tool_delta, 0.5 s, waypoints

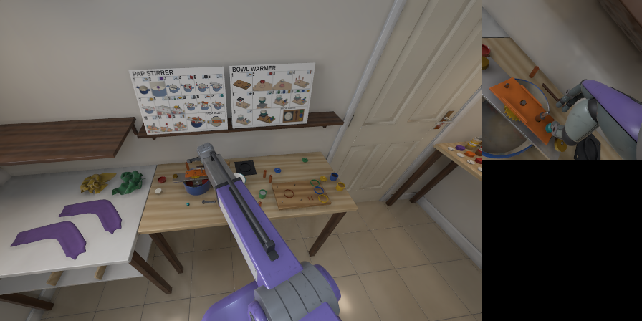R -198 752 752, 4 100 1, -28 0 96, 27, tips 15 27 121, 24 69 122, 7 69 123, -8 31 78, -19 32 71. Base. Camera 893, 0 69 73, 100 0 0

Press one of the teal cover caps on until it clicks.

R500500490500500500502t500498502i500500500m500500500r500499499l501499500 B500500500
